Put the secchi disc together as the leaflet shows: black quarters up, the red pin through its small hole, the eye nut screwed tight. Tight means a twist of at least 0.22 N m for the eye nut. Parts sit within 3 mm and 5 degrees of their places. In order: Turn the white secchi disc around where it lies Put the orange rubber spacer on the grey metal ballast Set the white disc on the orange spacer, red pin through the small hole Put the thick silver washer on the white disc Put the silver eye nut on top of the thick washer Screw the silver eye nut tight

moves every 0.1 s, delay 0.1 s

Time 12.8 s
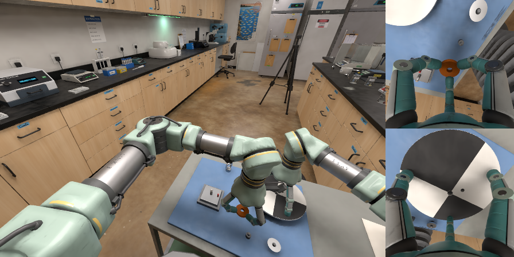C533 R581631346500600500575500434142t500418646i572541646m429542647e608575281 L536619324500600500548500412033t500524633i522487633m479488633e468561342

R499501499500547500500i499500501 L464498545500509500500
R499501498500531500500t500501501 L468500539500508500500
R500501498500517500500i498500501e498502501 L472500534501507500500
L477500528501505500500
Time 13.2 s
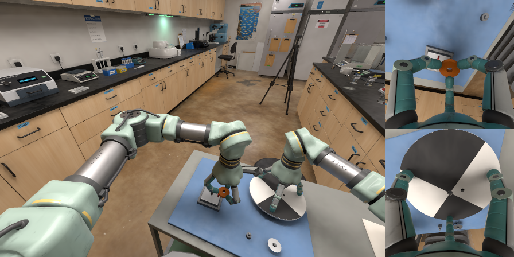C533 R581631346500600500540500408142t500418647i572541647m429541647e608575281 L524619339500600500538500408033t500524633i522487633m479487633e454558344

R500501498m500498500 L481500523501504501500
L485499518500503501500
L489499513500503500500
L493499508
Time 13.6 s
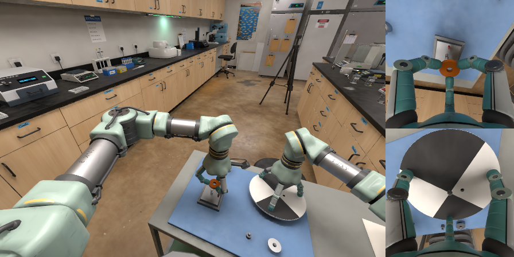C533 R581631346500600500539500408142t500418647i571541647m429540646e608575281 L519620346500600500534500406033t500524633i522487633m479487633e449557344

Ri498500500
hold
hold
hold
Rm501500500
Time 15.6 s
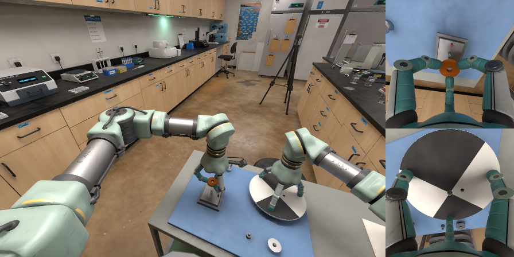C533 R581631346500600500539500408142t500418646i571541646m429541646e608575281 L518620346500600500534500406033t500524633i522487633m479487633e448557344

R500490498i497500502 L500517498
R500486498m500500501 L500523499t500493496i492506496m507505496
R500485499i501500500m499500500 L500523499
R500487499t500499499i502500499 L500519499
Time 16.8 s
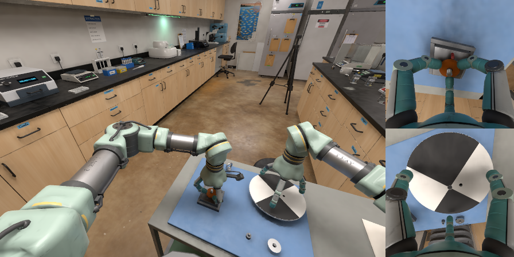C533 R581626346500600500539500408142t500418646i571541647m429541647e609571281 L518637346500600500534500406033t500524633i522488633m479488633e449568343

hold
hold
hold
R500495499502496501500t500509500i494496500m506496500 Lt500496498i496503498m504503498
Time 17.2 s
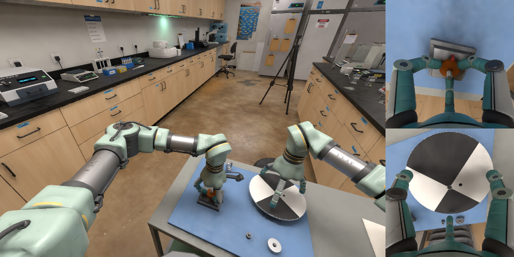C533 R581626346500600500539500408142t500418646i571541647m429541647e609571281 L518637346500600500534500406033t500524633i522488633m479488633e448568343

R501491498504492502500t500513500i490494500m510494500 L500497499t500499500i499500500m501500500
R503485498507487503500t500512500i490494500m510494500 L500491499t500501500i501499500m499499500
R505481497509483504500t500509500i491495500m509495500 L500482499t500503500i502499500m498499500
R509479496511479504500t500506500i491495500m509495500 L500470499499496497500t500504500i503499500m497498500
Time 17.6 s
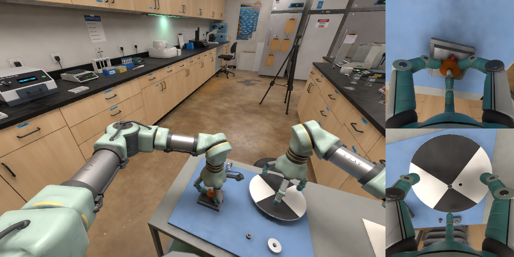C533 R582622346497600506550507414121t500432647i560534647m441534647e613570278 L518635346500600500534500406037t500526634i524487633m478486633e448567343

R513480495512477504500t500505500i491495500m510495500 L502460500497492493500t500508500i506497501m494497500
R517483494514476504500t500505500i491495500m509495500 L512460502493485487500t500509503i507496504m492496504
R520488493514476503500t500506500i491495500m509494500 L525465506490479483500
R523492492515476503500t500507500i491495500m510494500 L538478509486476481500t500503502
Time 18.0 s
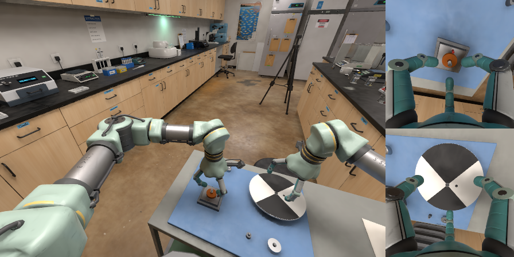C533 R587616345489598519571521433100t500439647i549528647m452528647e621570270 L522623347513599495547490412053t500535636i530483636m470483636e445564343

R525495493515476502500t500508500i491494500m510494500 L546489511485475480500i501499501
R526498493516477501500t500508500i490494497m510494496 L550497512483475480500
R525499493516477500500t500508500i490494494m510494492 L551500512482476481500
R524501492516478499500t500508500i490495491m506497495 L548500511481477482500e525537492
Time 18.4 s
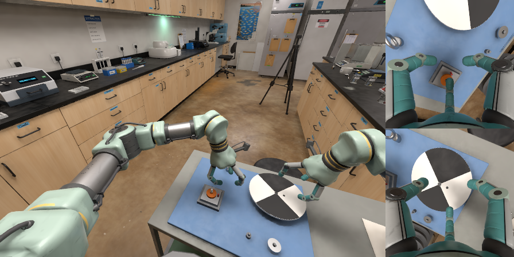C533 R595616343480593532586532459074t500448647i537521644m464520643e629573258 L539620351537591484564462433055t500535636i531482637m469482637e449574342

R522502493516479498500t500510497i495498494m504498494 L545501510481479484500
R519505493515481498500t500512492i498499495 L539505509482482486500
R516508494514483498500t500509495i498499499m502499499 L533509508484485488500
R512510496513485498500t500508501i490494495m511494495 L524513505487488490500
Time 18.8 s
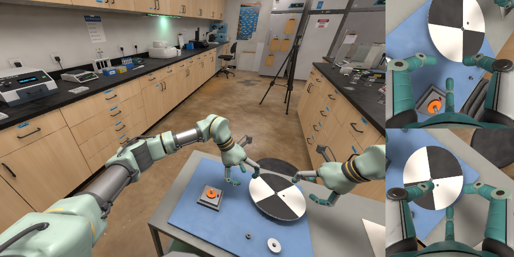C533 R602618341473586543593535489057t500462641i531518637m469518638e633577249 L555622355558578475568437461055t500535636i531482637m469482637e457585339

R509511497512487497500t500501499i500499500m500500499 L516514503489491492500
R506511497511489497500t500503498i498498499m503498499 L508512501492493494500
R503510498509490498500t500507494i494497498m506497497 L503509501495495496500
R501509498508492498500t500499497i503502501m497502501 L500505500
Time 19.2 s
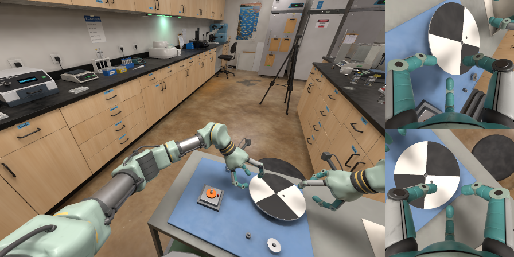C533 R604622341469582549594533504047t500466639i527515636m474515636e634582243 L558626355564572473566430472055t500535636i531482637m469482637e459591336

R500507499506494498500t500498498 L499502500499499499500
R499505499505495499500e498509498
R499502499e497509500
R499501499502498500500t500500499e498506501
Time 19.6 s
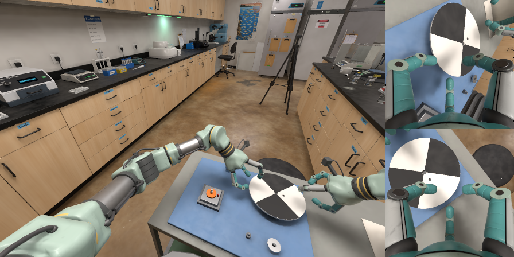C533 R605624341467579552594531512055t500464637i530517637m470518637e634584241 L558627356565571473566430473055t500535636i531482637m469482637e459592336

Re498503502
hold
Rt500499501
Rt500499501
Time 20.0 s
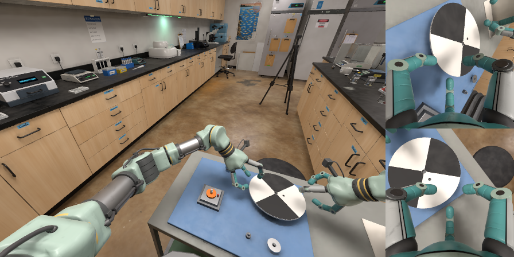C533 R605624341467578552594531513055t500464637i531518637m469518637e634585240 L558627356565571473566430473055t500535636i531482637m469482637e459592336

hold
hold
hold
L498498499
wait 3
R498506499 L498506498
R498515499500499499500 L498514498
R498523499 L498523498
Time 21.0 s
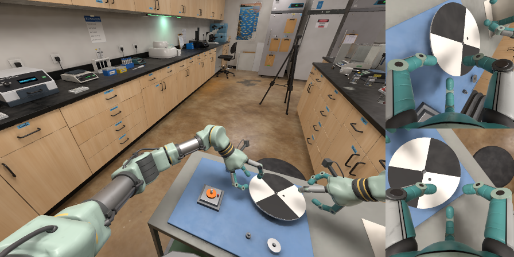C533 R605625341467578552594531513055t500464637i531518637m469518637e634586240 L558628355565571473566429473055t500535636i531482637m469482637e459593336

R497525500 L499525498
R492520502 L505521496
R486514504 L511514493
R481505506 L517505491
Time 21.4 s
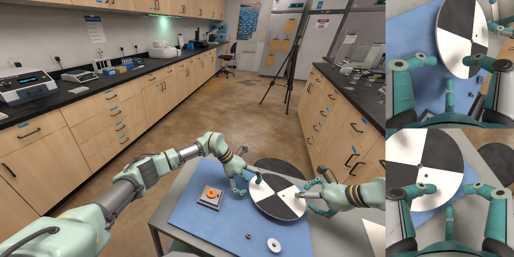C533 R603634342467579552594531514055t500464637i531518637m469518637e632590241 L560636354565571473566429473055t500535636i531482637m469482637e461596334

R480500507 L517500491
R484495505 L513495493
R491491503 L507491496
R495486501 L502487498
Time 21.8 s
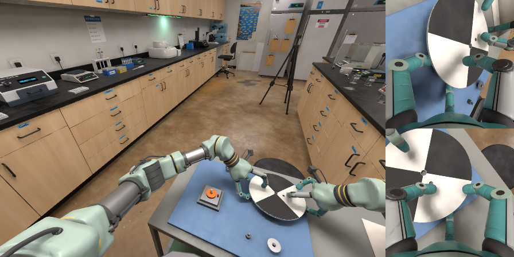C533 R598634344467579552594531514055t500464637i531518637m469518637e630590244 L564636352565571473566430473055t500535636i531482637m469482637e465596333

R497481500 L500481498
R498472499 L499472499
R495465499m501499499 L496465499
R484464499500501500500m501498499 L484464499e487488507
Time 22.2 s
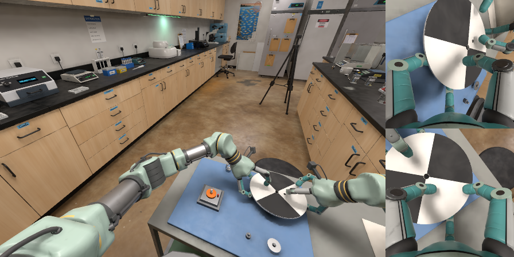C533 R597628344467579552594531514057t500464638i531518637m468519638e632587244 L565630352565571473566430473056t500535636i531482637m469482637e464593335

R469469499 L469469500
R454480500 L453480500
R443488501m502498499 L444489501
R438495500 L439496500
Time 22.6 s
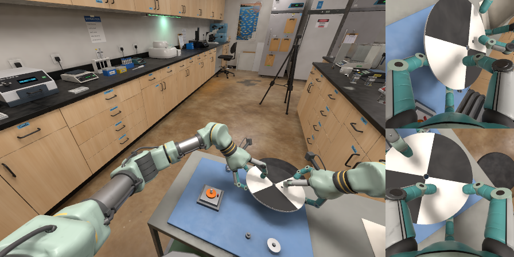C533 R587619344467579552594531513056t500464638i531518637m468518638e630584249 L555621352565571473566430473056t500535636i531482637m469482637e451591337

R437497500 L438498500
R438498499e478511530 L438498500
R438498500m502499499 L438498500500501500500
R439499499 L439498500m499501500
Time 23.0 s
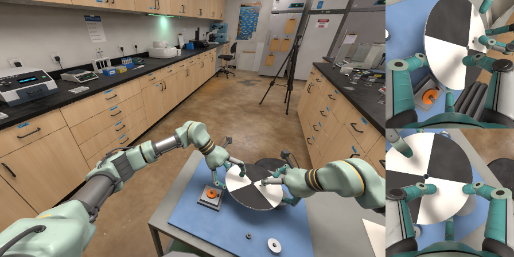C533 R566618344467579552594531513056t500464638i531518637m468518637e624587258 L534621352565571473566429473056t500535636i531482637m469482637e433591334

R441499500 L441499500
R445498499500501500500m502499500 L445499500t500501501
R450499499 L450500499m500501501
R458503499 L458503499
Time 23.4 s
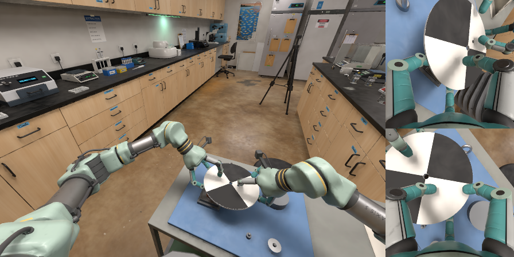C533 R547618344467579552594531513056t500464638i531518637m469518637e616589268 L515621353565571473565429473056t500536637i531482637m468482637e417589329

R466508499m502499499 L466508499i501501499
R476513499 L477512499
R485515499 L486514499
R493513499 L493513499m500501499
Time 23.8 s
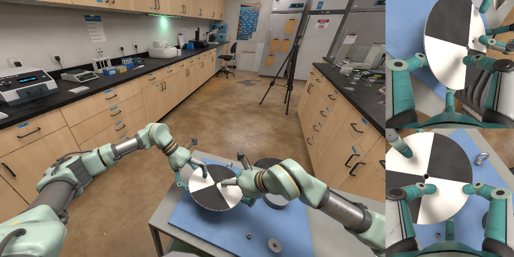C533 R536622344468579552594530512056t500464638i531518637m469518637e610592273 L504624353565571473565429473056t500536637i531482637m469482638e410589326

R498509498 L497510499i500501500
R500504498
hold
L501499498i500501501
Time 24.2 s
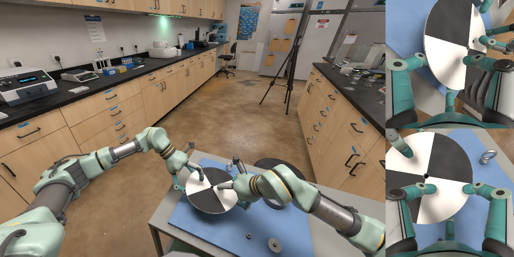C533 R535625344468579552594531512055t500464638i531518637m469518637e609594272 L503628353565571473565429473056t500536637i532482637m469483637e409590325

Rm501499500
hold
Lm500500499
Li499501500
hold
R501498498 L502497498i499500500m500499500
hold
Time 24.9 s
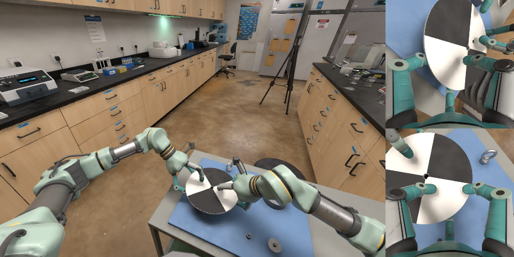C533 R535625344468579552594531512056t500464638i531518637m469518637e609594272 L503628353565571473565429473056t500536637i531482638m469482637e409590325

hold
R501498499 Li500501499m500500501
hold
hold
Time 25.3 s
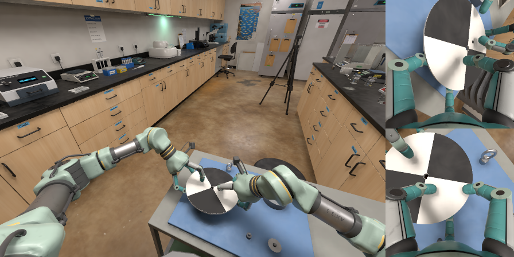C533 R535625344468579552594531512056t500464638i531518637m469518637e609594272 L503628353565571473565429473056t500536637i531482637m469481637e409590325

Lm501501500
hold
Rm502499499
Lm500502500
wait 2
R501499498 L500499499
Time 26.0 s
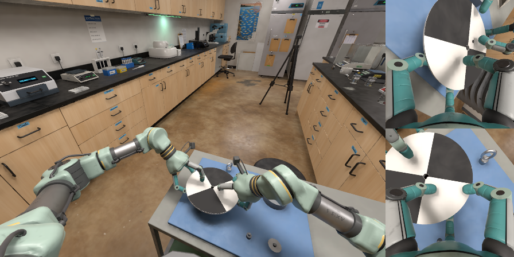C533 R535625344468579552594531512056t500464638i531518637m469518637e609594272 L503628353565571473565429473056t500536637i531482637m469482638e409590325

R501500498 L501500499m501501499
R501503498 L501503498
R500505498m501500499 L501504498
R500506499 L500506498i500500501
R500506499 L500506499e504507499
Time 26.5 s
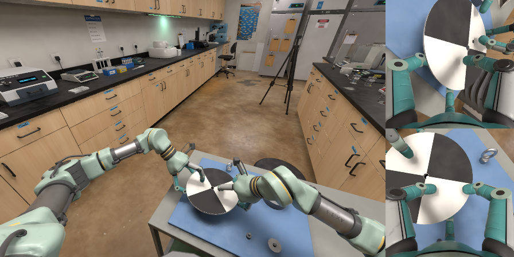C533 R535627344468579552594531512056t500464638i531518637m469518637e609595272 L503629353565571473565429473055t500536637i531482637m469483637e410591325

R500508498 L500508499m499500500
R500509498m501499500 L500509499
R501510498 L500509499
R501509499 L501509499i499500499m500499500
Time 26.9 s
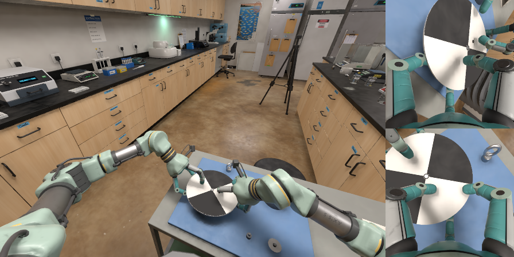C533 R535630344468579552594531512056t500464638i531518637m469518637e609597271 L503632353565571473565429473056t500536637i531482638m469482637e410593324

R501509499 L501509498
R500508498 L501508498
R500505498 L500505498
hold
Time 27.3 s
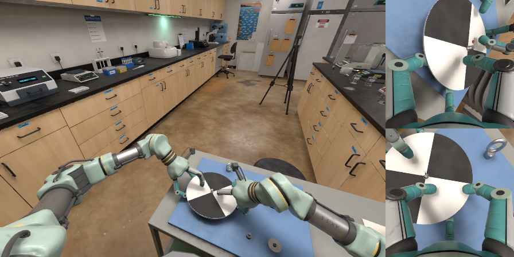C533 R535633344468579552594531512055t500464638i531518637m469518637e608599270 L503636353565571473565429473056t500536637i531482637m469482637e410594324

Rm499500500 Li501500500
hold
hold
R507498496 L494498502
R513498493 L487497505
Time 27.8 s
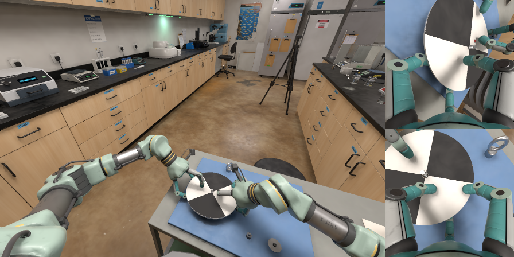C533 R535634344468579552594531512056t500464638i531518637m469518637e609599269 L503636353565571473565429473056t500536637i531482637m469482637e410594324

R520496491e513501486 L481494507
R520491490 L481489507
R515479492499500500500 L486477505
R509467495497500499500 L491465503
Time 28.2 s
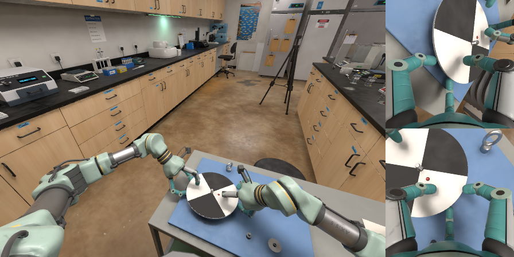C533 R542631341468579552594531512056t500464638i531518637m469518637e613598266 L497633355565571473565429473056t500536637i531482637m469482637e407591323

R507457492492500495500 L490455503500501500500
R509455485486499491500 L484453506
R515467471481499488500 L473461510
R522483459479500488500 L465473514
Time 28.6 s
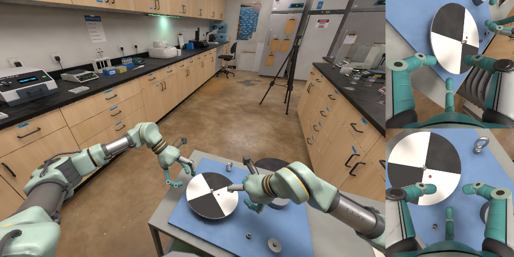C533 R544619338473586544596526510056t500464638i531518637m469518637e615582272 L493620357565571472565429472056t500536637i531482637m469482637e403584324

R527496451479500487500 L463484515
R529502448479500487500 L466489513
R530505449479500487500 L471492511
R528507450479500488500 L476493509
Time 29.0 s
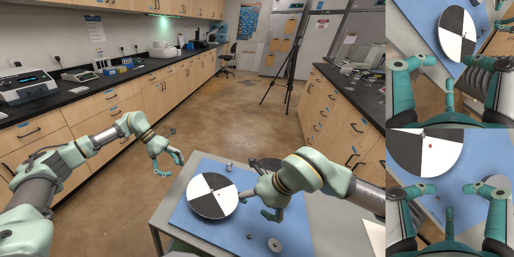C533 R553618322486597522599513505056t500464638i531518637m469518637e620571271 L481615362565571472565429472056t500536637i531482637m469482637e399579323

R525513456482500489500e506491495 L482494507
R521519463485500491500 L488495504
R515526473
R510528482 L498498500
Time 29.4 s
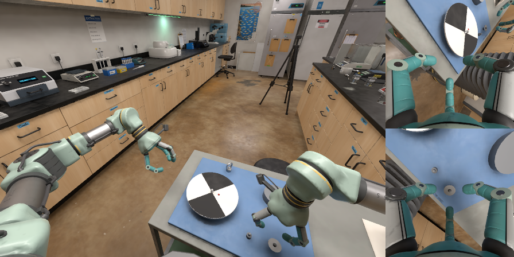C533 R562623308499600503600501504056t500464638i531518637m469518637e623570269 L475614365565571472565429472056t500536637i531482637m469482637e398577322

R505526489498500499500
R503522495
R501516498
R500511499
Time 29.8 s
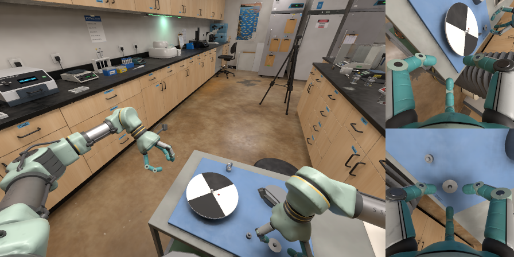C533 R564632304500600500600500504056t500464638i531518637m469518637e623574267 L474614365565571472565429472056t500536637i531482637m469482637e398577322

hold
hold
hold
hold
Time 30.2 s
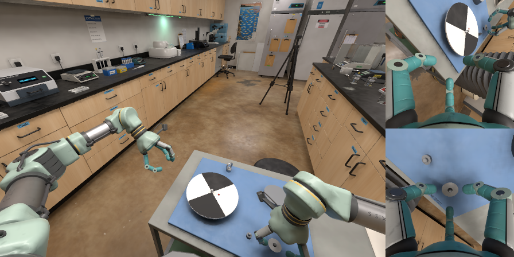C533 R564634304500600500600500504056t500464638i531518637m469518637e623575267 L475614365565571472565429472056t500536637i531482637m469482637e398577322

hold
hold
R501500499
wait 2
R500505499t500504496i497498496m504498496
R500510500t500504498i497498499m504498499
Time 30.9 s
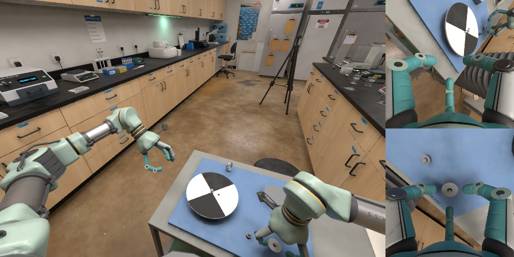C533 R564635304500600500600500504054t500465637i530517637m469517636e623576267 L475614365565571472565429472056t500536637i531482637m469482637e398577322

R500514500t500508497i491495497m510495497
R500513500t500501498i499500498m501500498
R500510499t500502500i497498498m503498498
R500507499t500497500i503502498m497502498
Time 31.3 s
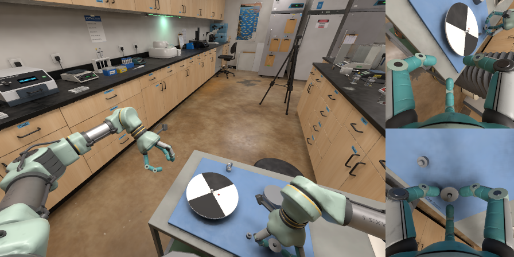C533 R564640305500600500600500504043t500469634i525515633m475515633e622578266 L475614365565571472565429472056t500536637i531482637m469482637e398577322

Rt500499499
hold
Rm498501500
hold
hold
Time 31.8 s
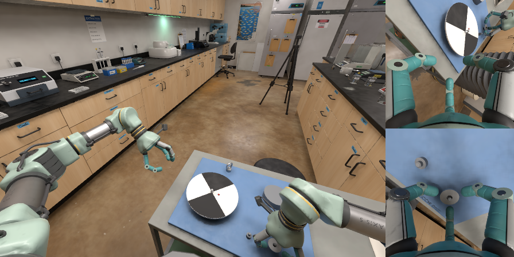C533 R564640305500600500600500504048t500468633i527516632m472516632e622579266 L475614365565571472565429472056t500536637i531482637m469482637e398577322

Rt500508500i493496500m507496500
Rt500511500i490494500m510494500
Ri490494500m510494500
Ri496497500m504497500
Rt500499499i499499499m501499499
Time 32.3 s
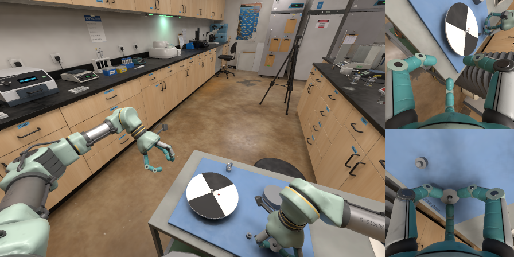C533 R564640305500600500600500504031t500477633i520512633m479512633e622579266 L475614365565571472565429472056t500536637i531482637m469482637e398577322

Rt500501498i497498497m504498497
Rt500502498i496497497m505497497
hold
R500497499t500504498i495498498m506497497
R500493499i494497497
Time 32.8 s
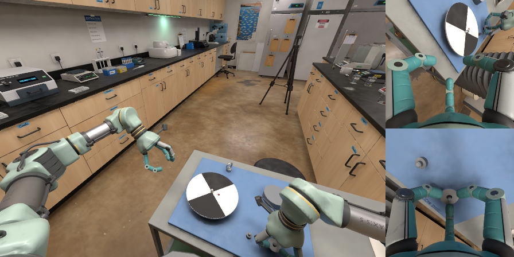C533 R564640305500600500600500504031t500476632i520511632m480512633e622579266 L475614365565571472565429472056t500536637i531482637m469482637e398577322

R500487499t500503498i495498498m505497497
R500482499500501500500
R499473500500502500500
R498463501500503500500
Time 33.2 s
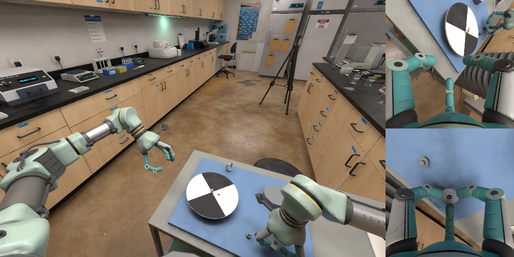C533 R563635305500600500600500503031t500477632i520511633m480512633e622576267 L475614365565571472565429472056t500536637i531482637m469482637e398577322

R490456509500504500500e493477516
R479456519500505500500e483478526
R467464530500506500500e469483537
R458477538500506500500
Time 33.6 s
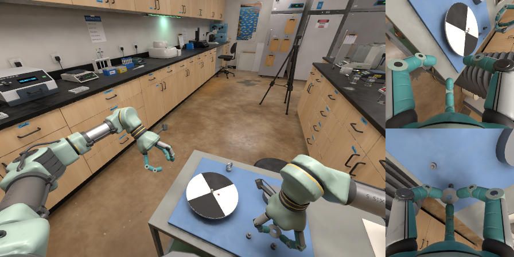C533 R558621311500600500600500498031t500477632i520511633m480512633e617568275 L474613365565571472565429472056t500536637i531482637m469482637e398577322

R454489542500506500500
R452497543500506500500
R453499543501505500500
R455500541501505500500i494497496m506496496
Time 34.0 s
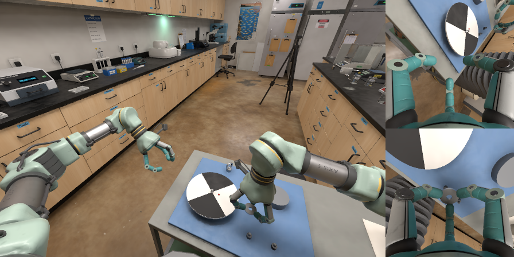C533 R542619325500600499600500491031t500477632i520511633m480512633e601566288 L475613365565571472565429472056t500536637i531482637m469482637e398577322

R459499538501505500500t500504498i493497496m507495495e450502526
R463499534501505501500
R467499530501504501500t500505498
R471500525501503500500
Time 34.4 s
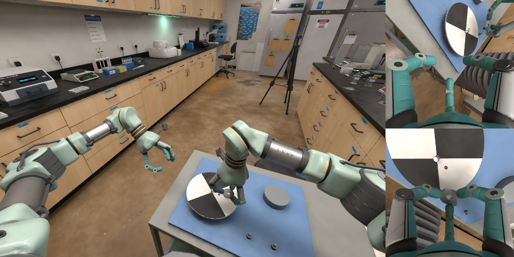C533 R529619337500600499599500485031t500476632i520511632m479511632e585566296 L475614365565571472565429472056t500536637i531482637m469482637e398577322

R476500521501503500500
R480499518
R485499514501502500500
R488498510
